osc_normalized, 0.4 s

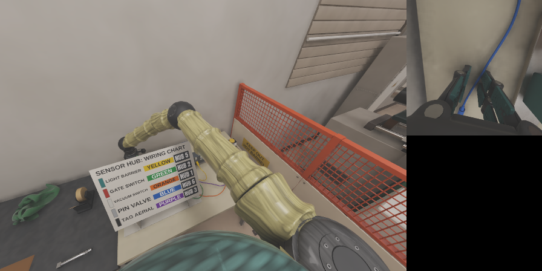R 866 139 880, 4 1 -100, -98 19 -4, 26. Base. Camera 127 -36 1678, 69 -32 -65, -42 -91 0

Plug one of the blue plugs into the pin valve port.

[0.033, 0.156, 0.001, 0.000, 0.000, 0.000, 0.54, 0.000, 0.000, 0.000]
